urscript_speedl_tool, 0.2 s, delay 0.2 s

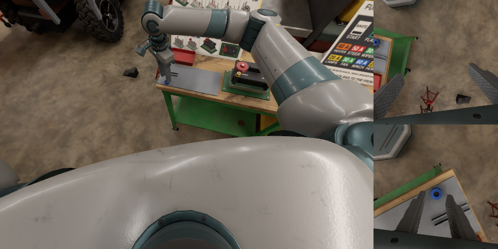R -106 509 455, -1 100 0, -63 0 78, 40. L -368 261 489, 0 100 0, -98 0 -18, 128. Head -10 69. Camera 555, 0 93 36, 100 0 0

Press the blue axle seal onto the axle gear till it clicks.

speedl(in_tool([0.000, 0.003, 0.053, 0.04, -0.04, 0.01]), a=5) # right
rq_move(175) # right
speedl(in_tool([0.000, 0.000, 0.000, 0.00, 0.00, 0.00]), a=5) # left
rq_move(0) # left
set_head([0.00, 0.00])
